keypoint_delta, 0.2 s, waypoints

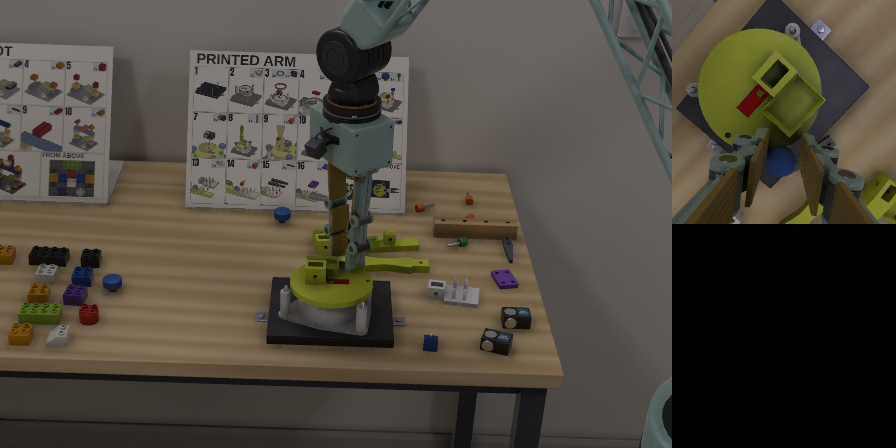R 51 910 1581, 1 100 0, -56 1 83, 34. Base. Camera 1813, 2 48 88, 100 -4 0

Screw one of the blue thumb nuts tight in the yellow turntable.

R521500508498500500497499499 B500500500
